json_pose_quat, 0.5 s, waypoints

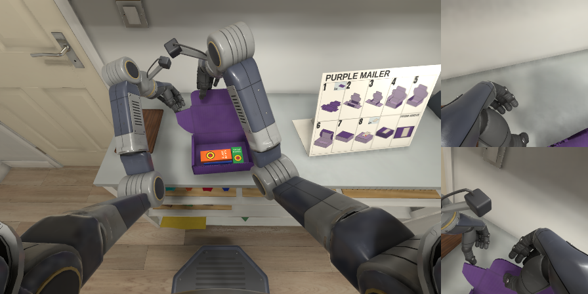R 566 59 1052, 4 25 -97, 99 9 7, 26, tips 15 26 124, 21 67 125, 4 67 126, -13 68 122, -28 70 109. L 608 146 940, -14 -48 -86, -97 -9 21, 48, tips 15 -16 125, 21 -78 125, 4 -78 125, -12 -79 122, -28 -81 109. Base. Head 0 55. Camera 107 1 1415, 57 0 -82, 0 -100 0
{"right": {"position": [0.566, 0.059, 1.052], "rotation": [0.068, -0.666, -0.735, -0.106], "gripper": 0.026, "thumb": [0.015, 0.026, 0.124], "index": [0.021, 0.067, 0.125], "middle": [0.004, 0.067, 0.126], "ring": [-0.013, 0.068, 0.122], "little": [-0.028, 0.070, 0.109]}, "left": {"position": [0.608, 0.146, 0.940], "rotation": [0.238, 0.729, -0.633, 0.108], "gripper": 0.048, "thumb": [0.015, -0.016, 0.125], "index": [0.021, -0.078, 0.125], "middle": [0.004, -0.078, 0.125], "ring": [-0.012, -0.079, 0.122], "little": [-0.028, -0.081, 0.109]}, "base": [0.000, 0.000, 0.000], "head": [0.001, 0.962]}

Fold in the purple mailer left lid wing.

{"right": {"position": [0.566, 0.064, 1.042], "rotation": [0.067, -0.666, -0.735, -0.109], "middle": [0.004, 0.068, 0.126]}, "left": {"position": [0.609, 0.142, 0.939], "rotation": [0.238, 0.729, -0.632, 0.109], "thumb": [0.015, -0.016, 0.124]}}
